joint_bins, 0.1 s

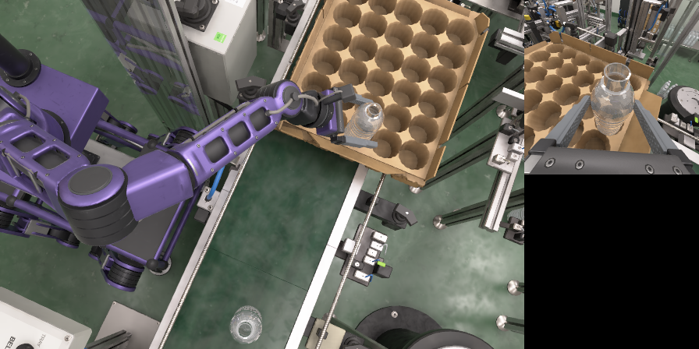R joints -163 -60 -115 98 -120 37 -97, 662 313 121, 71 35 -61, 44 -90 0, 80. Torso joints 53. Camera 578 -57 1048, -8 19 -98, 92 40 0

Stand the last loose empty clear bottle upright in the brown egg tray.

135 135 133 138 131 129 131 254 128
